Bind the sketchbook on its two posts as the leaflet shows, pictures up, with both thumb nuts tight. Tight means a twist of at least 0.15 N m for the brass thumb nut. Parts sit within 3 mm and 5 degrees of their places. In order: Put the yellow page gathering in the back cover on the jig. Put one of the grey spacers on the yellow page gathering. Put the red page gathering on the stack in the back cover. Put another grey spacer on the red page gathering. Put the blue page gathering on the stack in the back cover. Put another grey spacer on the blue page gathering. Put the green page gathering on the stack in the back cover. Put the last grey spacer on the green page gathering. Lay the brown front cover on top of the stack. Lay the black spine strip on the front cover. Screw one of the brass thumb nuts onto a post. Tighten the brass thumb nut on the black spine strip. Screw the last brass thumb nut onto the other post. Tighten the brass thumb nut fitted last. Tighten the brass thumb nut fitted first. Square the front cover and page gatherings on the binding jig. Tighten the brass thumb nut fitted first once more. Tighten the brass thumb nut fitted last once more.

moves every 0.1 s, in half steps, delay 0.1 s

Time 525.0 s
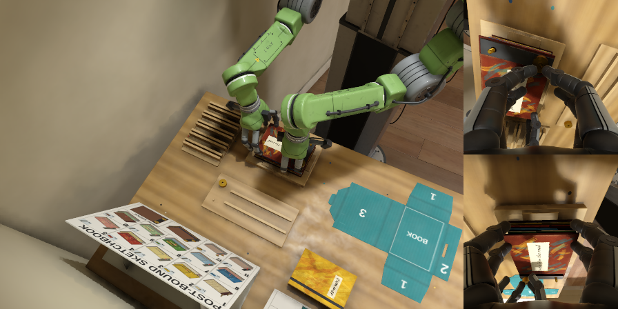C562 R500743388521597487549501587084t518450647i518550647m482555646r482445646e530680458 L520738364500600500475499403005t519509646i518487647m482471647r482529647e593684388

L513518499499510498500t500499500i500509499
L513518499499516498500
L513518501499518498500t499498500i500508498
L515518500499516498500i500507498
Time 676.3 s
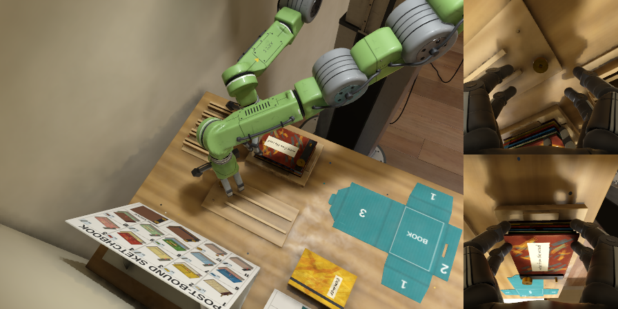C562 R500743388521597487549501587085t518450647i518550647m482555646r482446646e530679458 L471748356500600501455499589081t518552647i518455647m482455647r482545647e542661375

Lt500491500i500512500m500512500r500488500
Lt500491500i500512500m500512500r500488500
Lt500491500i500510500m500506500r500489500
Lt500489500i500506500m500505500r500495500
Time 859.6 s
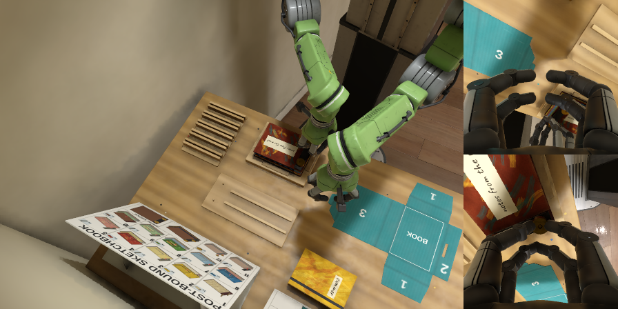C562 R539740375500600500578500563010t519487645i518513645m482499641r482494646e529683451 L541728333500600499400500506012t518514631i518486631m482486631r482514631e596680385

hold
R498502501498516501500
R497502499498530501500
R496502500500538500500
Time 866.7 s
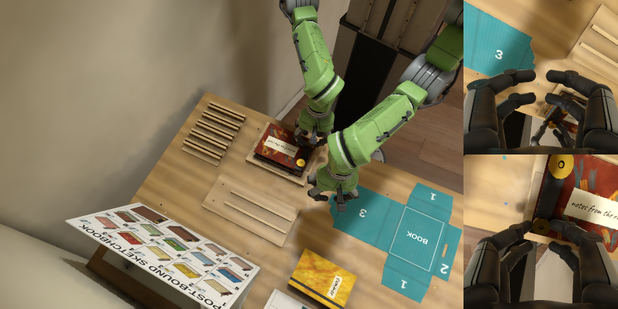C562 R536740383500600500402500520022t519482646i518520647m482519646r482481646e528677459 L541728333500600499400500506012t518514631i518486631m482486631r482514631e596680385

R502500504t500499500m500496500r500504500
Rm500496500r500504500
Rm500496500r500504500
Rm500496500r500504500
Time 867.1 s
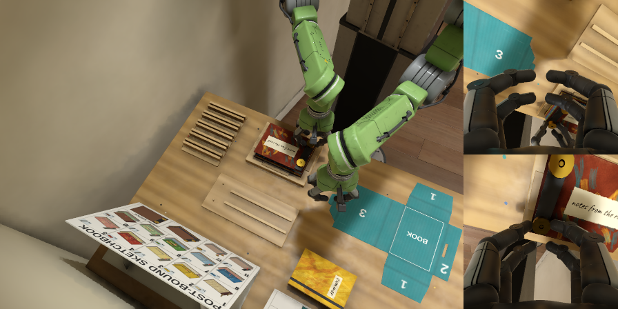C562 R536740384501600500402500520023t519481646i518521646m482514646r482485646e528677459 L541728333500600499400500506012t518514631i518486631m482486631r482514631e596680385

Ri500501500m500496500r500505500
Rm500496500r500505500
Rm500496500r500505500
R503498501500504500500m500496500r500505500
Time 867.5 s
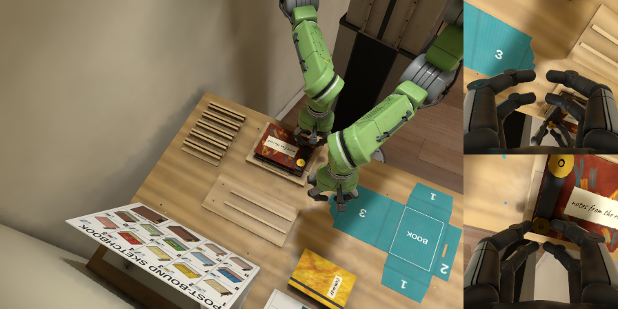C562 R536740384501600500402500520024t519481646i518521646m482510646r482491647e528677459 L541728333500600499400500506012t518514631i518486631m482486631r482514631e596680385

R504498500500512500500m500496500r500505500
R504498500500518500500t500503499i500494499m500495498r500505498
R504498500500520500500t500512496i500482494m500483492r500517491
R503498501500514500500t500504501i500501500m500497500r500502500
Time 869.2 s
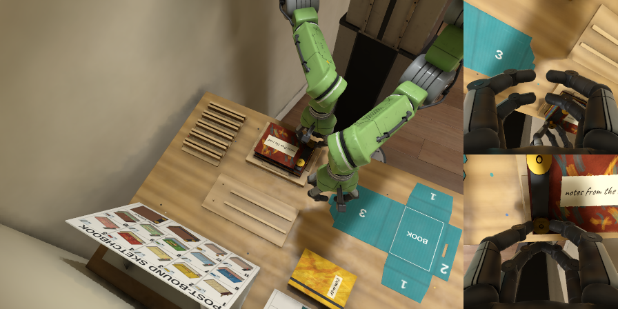C562 R537740383501600500414500552017t518485645i518518646m482505646r482496646e528678459 L541728333500600499400500506012t518514631i518486631m482486631r482514631e596680385

R501498502500504500500
R503498501500510500500
R503498501500514500500
R503498501498514501500
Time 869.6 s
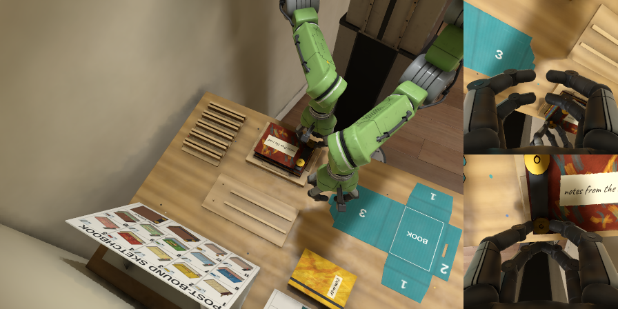C562 R538740383501600500416500555017t518485645i518518646m482505646r482496646e529678458 L541728333500600499400500506012t518514631i518486631m482486631r482514631e596680385

hold
R502498504500504500500
hold
R501498502
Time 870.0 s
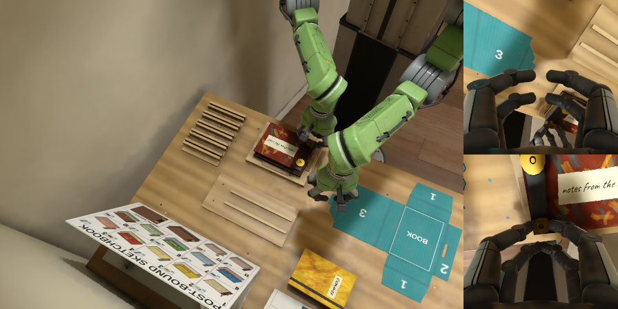C562 R538740383501600500419501559017t518485645i518518646m482505646r482496646e529678458 L541728333500600499400500506012t518514631i518486631m482486631r482514631e596680385

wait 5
Ri499470485
Ri499470485
Ri499470485
Ri498469485
Ri498469485
Ri498470485
R501498502500506500500i498470485
R501498502500510500500i498470485
R503498501500514500500i498470485
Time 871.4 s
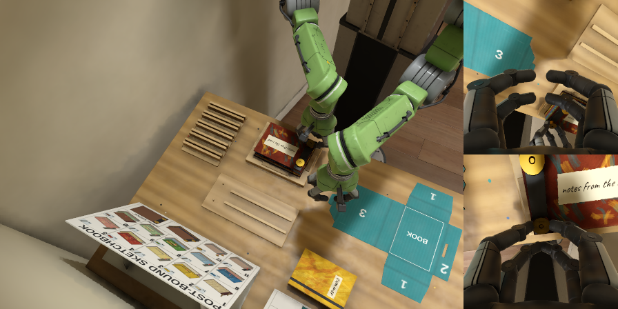C562 R538740383501600500420501560017t518485645i518518646m482505646r482496646e529678458 L541728333500600499400500506012t518514631i518486631m482486631r482514631e596680385

R503498501498516501500i498470485
Ri498470485
R502498504500506500500i498469485
Ri498470485
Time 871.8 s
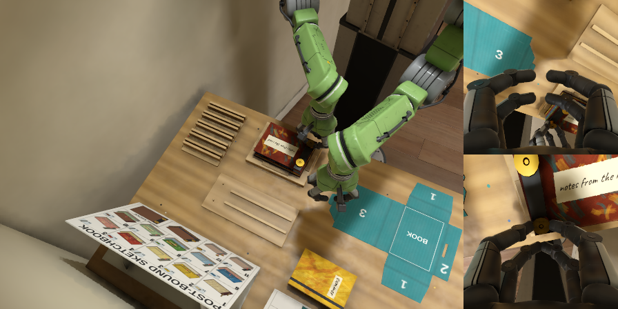C562 R538740382501600500425501566017t518485645i518518646m482505646r482496646e529678458 L541728333500600499400500506012t518514631i518486631m482486631r482514631e596680385

Ri498470485
Ri498470485
Ri497470485
Ri497470485
Ri497470485
Ri497470485
Ri497470485
R501498502500504500500i497470485
R503498501500510500500i497470485
R503498501498514501500i497470485
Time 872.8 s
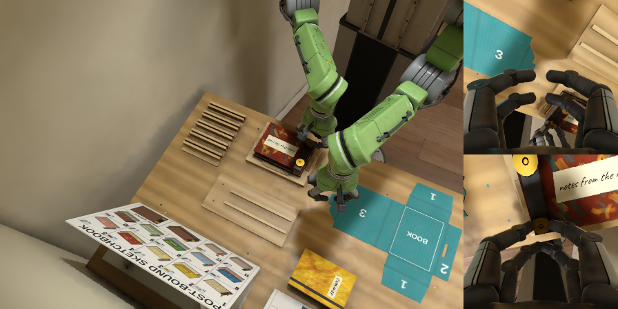C562 R538740382501600500426501567017t518485645i518518646m482505646r482496646e529678458 L541728333500600499400500506012t518514631i518486631m482486631r482514631e596680385

R503498501498516501500i497470485
R503498501500512500500i497470485
Ri497470485
Ri496470485
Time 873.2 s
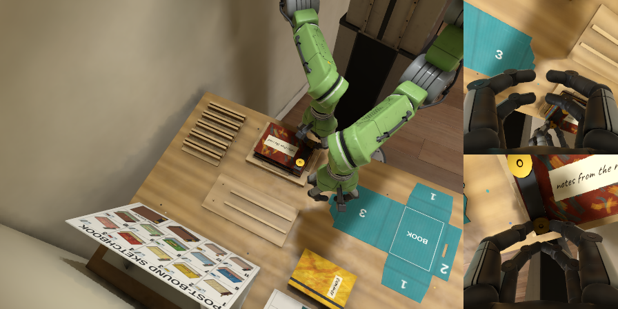C562 R539740382501600500432501573017t518485645i518518646m482505646r482496646e529679458 L541728333500600499400500506012t518514631i518486631m482486631r482514631e596680385

Ri496470485
Ri496470485
Ri496470485
Ri496470485
Ri496470485
Ri496470485
Ri496470485
R501498502500506500500i496470485
R503498501500512500500i496470485
R503498501498516501500i496470485
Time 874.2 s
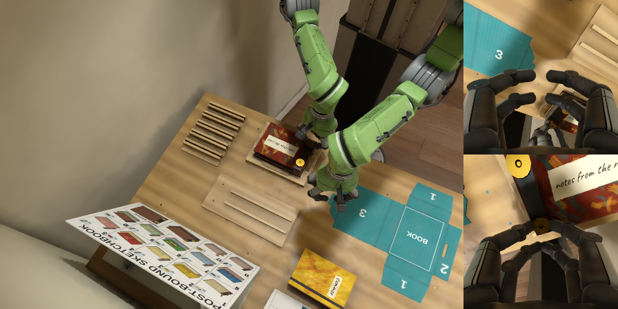C562 R539740382501600500433501575017t518485645i518518646m482505646r482496646e529679458 L541728333500600499400500506012t518514631i518486631m482486631r482514631e596680385

R503498501498518501500i495470485
R503498503500514500500t502520490i495470485
Ri495470485
Ri495470485
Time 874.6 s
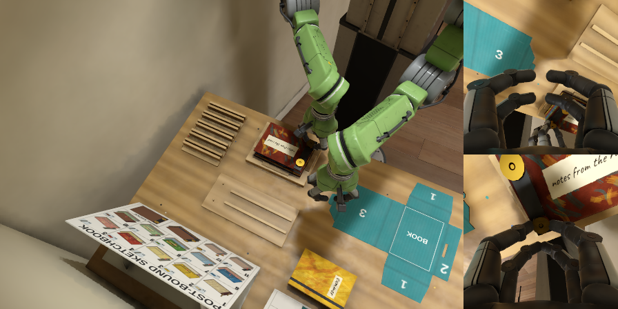C562 R539740382501600500441501580017t518485645i518518646m482505646r482496646e529679457 L541728333500600499400500506012t518514631i518486631m482486631r482514631e596680385

Ri495470485
Ri495470485
Ri495470485
R501498502i495470485
Ri495470485
Ri495470485
Ri495470485
Ri495470485
Ri495470485
Ri495470485
Ri495470485
Ri495470485
R501498502500504500500i495470485
R501498502500510500500i495470485
R503498501498516501500i495470485
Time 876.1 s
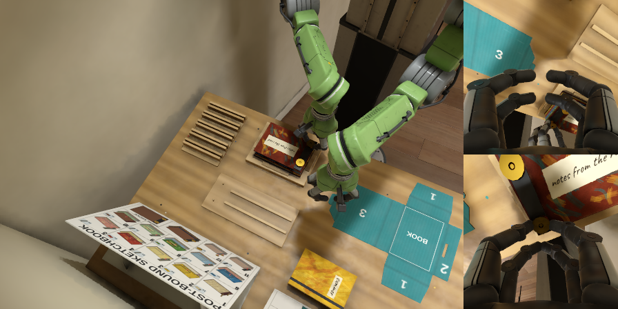C562 R539740382501600500441501581017t519485645i518518646m482505646r482496646e529679457 L541728333500600499400500506012t518514631i518486631m482486631r482514631e596680385

R503500501499518503500i495470485
R503498501501514502500i495470485
R503498501500508500500i495470485
Ri495470485
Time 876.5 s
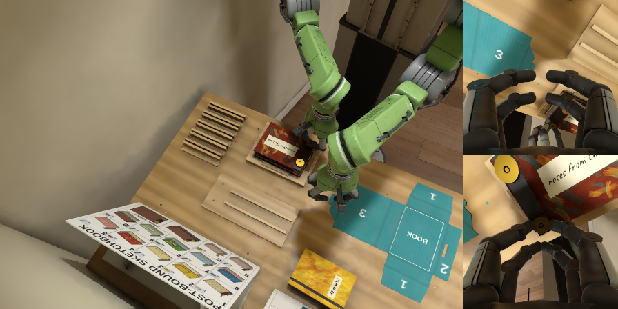C562 R540740381500600500449500586017t519484645i518518646m482505646r482496646e529679457 L541728333500600499400500506012t518514631i518486631m482486631r482514631e596680385

Ri495470485
Ri495470485
Ri495470485
Ri495470485
Ri495470485
Ri495470485
Ri495470485
Ri495470485
Ri495470485
Ri495470485
Ri495470485
Ri495470485
Rt500514494i497479491m500479488r500521488
Rt500503499i499495499m500495498r500505498
Rt500499500i500501500m500501500r500499500
Rt501499500i500501500m500501500r500499500
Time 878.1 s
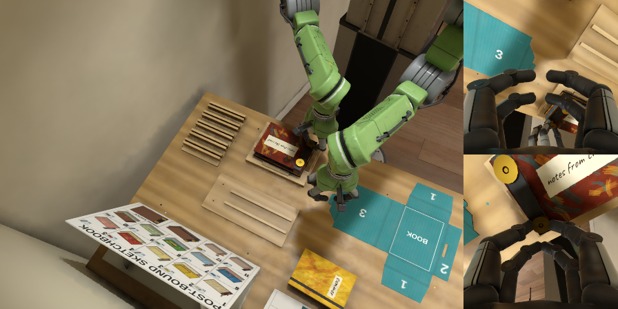C562 R540740381500600499450501586019t518484646i518518646m482506646r482495646e529679457 L541728333500600499400500506012t518514631i518486631m482486631r482514631e596680385

Rt500498500i500501500m500501500r500499500
Rt500498500i500502500m500502500r500498500
Rt500493500i500506500m500509500r500491500
Rt500491500i500509500m500517500r500483500
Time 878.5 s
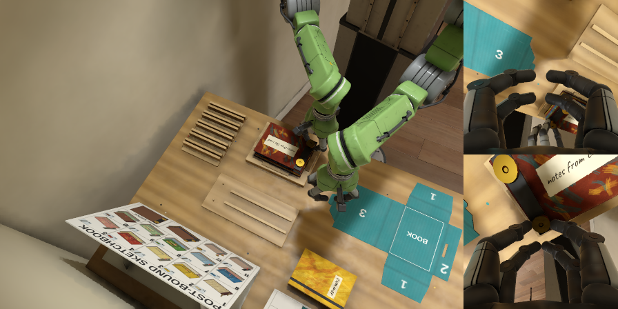C562 R540740381500600499450501587025t518481646i518521646m482509646r482492647e529679457 L541728333500600499400500506012t518514631i518486631m482486631r482514631e596680385

Rt500494500i500507500r500484500
Rt500498501i500502500
Rt500501501i500498500
Ri500497500
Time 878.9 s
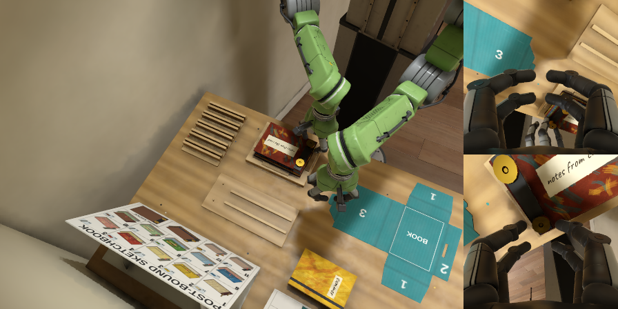C562 R540740381500600499450501587039t518474647i518528647m482524647r482476647e529679457 L541728333500600499400500506012t518514631i518486631m482486631r482514631e596680385

Rt500501500m500501500
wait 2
R499490503 L502498499t500504500i500496500m500496500r500504500
R499480503500502500500 L504496498t500510500i500491500m500490500r500509500
R498472501500508500500 L509494496t500514500i500486500m500485500r500514500
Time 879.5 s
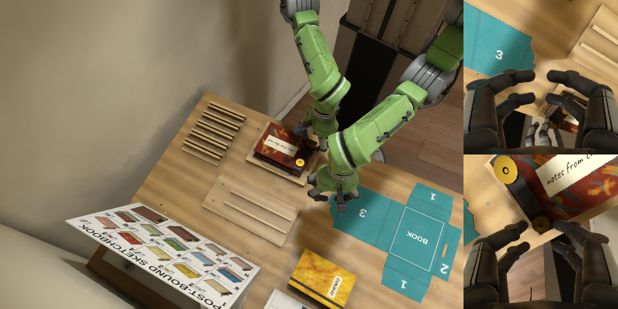C562 R539739381500600499450501587035t518475647i518526646m482525647r482475647e529679457 L541727333500600499400500506016t518516631i518484631m482484631r482516631e596680385

R498472496500516500500 L513494495t500516503i500483504m500483504r500517504
R499480492500524500500 L514492492t500514508i500482511m500482511r500518511
R499488487500532500500 L516490491t500517515i500483514m500483514r500517514
R497496488500536500500 L518492490t500517512i500484510m500484510r500516510
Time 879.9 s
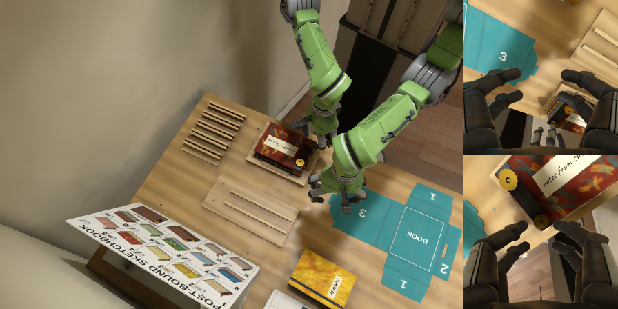C562 R539734380500600499462501592035t518475647i518526646m482525647r482475647e529678456 L544726331499600499400499506057t518536637i518463639m482463639r482537639e597680385

R497498488500538500500 L516494491t500517506i500483505m500483505r500517505
R495498489500538500500 L516492491t500516501i500482502m500483502r500518502
R495498487500538500500 L517492493t500518500i500481501m500482501r500518501
R494498485501538502500 L517492493t500518500i500482500m500482500r500518500
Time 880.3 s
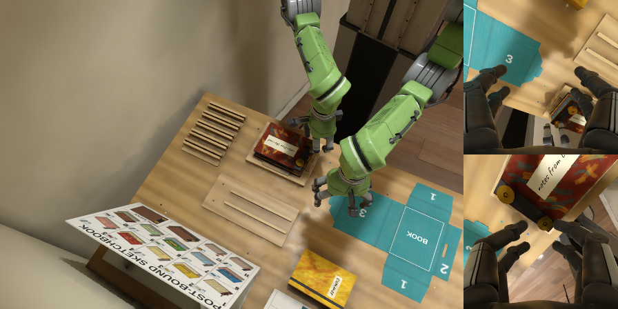C562 R538734377500600499488501599035t518475647i518526646m482525647r482475647e529679453 L547725329499600499400499506102t518559647i518441647m482441647r482559647e597679385

R496498484501538502500 L515492494t500513500
R496498486500538500500 L514492492
R495498489500538500500 L515494494
R494498490498536501500 L517494493t500499500
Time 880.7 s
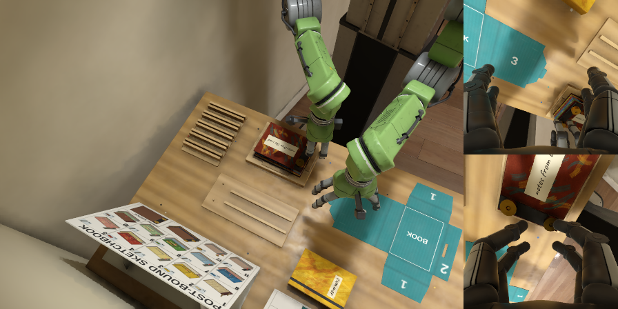C562 R537734373500600500515500599035t518475647i518526646m482525647r482475647e529679449 L550724327499600499400499506126t518575647i518426647m482426647r482574647e598678385

R493498488498536501500 L517494493
R493498488500538500500 L516494491
R493498488500538500500 L516492491
R493498488500538500500 L516492491
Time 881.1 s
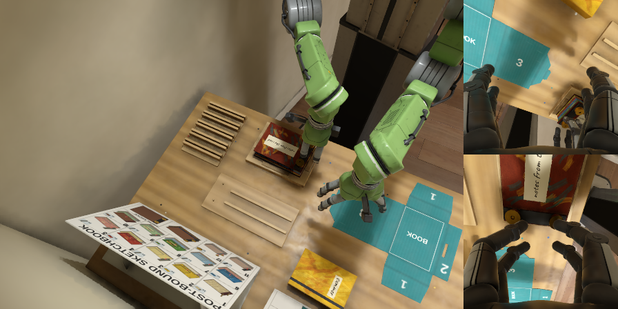C562 R536734370500600500541500591035t518475647i518526646m482525647r482475647e530680447 L553723325499600499400499506126t518574647i518426647m482426647r482574647e598678385

R493498488500538500500 L516492491
R493498488498536501500 L518492490
R490498487498536501500 L518490490
R491498489500538500500 L518492492
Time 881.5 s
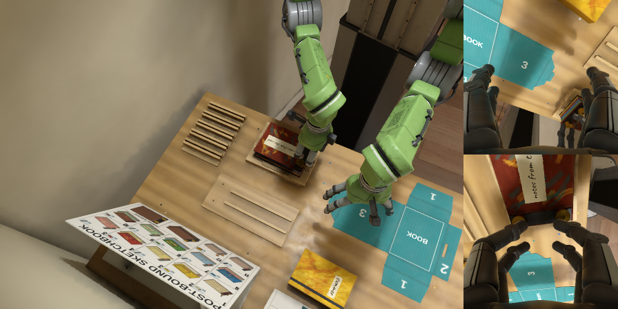C562 R534733367499600499563501578035t518475647i518526646m482525647r482475647e529680444 L557721323499600499400499506126t518574647i518426647m482426647r482574647e599677385

R491498489500538500500 L516492491
R491500489500538500500 L516492491
R491502489500536500500 L516490491
R490502491500536500500 L515492494
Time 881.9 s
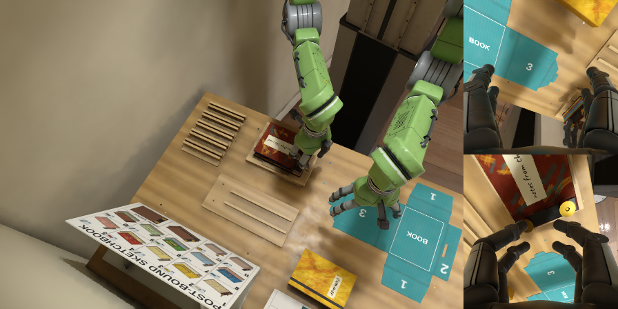C562 R532734364499600500582500558035t518475647i518526646m482525647r482475647e529681441 L560720321499600500400499506126t518574647i518426647m482426647r482574647e599676385

R488500492498538501500 L515492494
R487502495498538501500 L516492496
R486502493498538501500 L517492495
R489502494500536500500 L517492493
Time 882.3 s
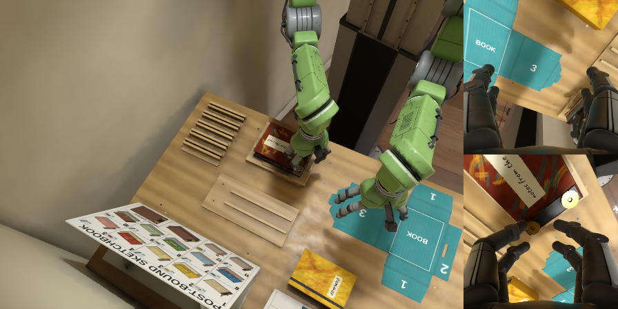C562 R529734362499600500594501534035t518475647i518526646m482525647r482475647e529681439 L563718319499600499400499506126t518574647i518426647m482426647r482574647e599675385

R489502494500538500500 L516492491
R489502494500538500500 L514490492
R488502492500538500500 L515490494
R491502493500536500500 L515492494
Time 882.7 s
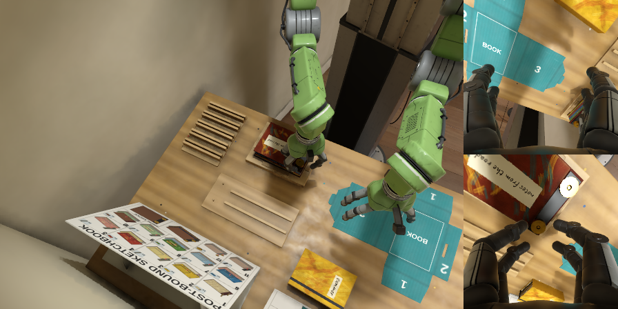C562 R527735360499600500600501508035t518475647i518526646m482525647r482475647e528682437 L566717317499600500400499506126t518574647i518426647m482426647r482574647e599675384

R492502492498536501500 L517492493
R491508495498532501500 L516494491
R491514495500526500500 L514494492
R495522498500514500500 L511494495
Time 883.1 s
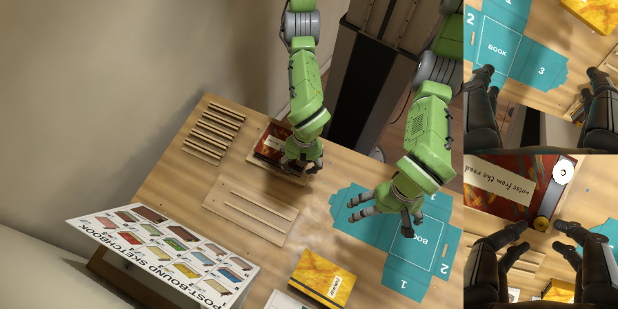C562 R525736358499600500599501484035t518475647i518526646m482525647r482475647e528682436 L569716315499600500400499506126t518574647i518426647m482426647r482574647e599674383

R497522499 L507494497
R501514502
hold
hold
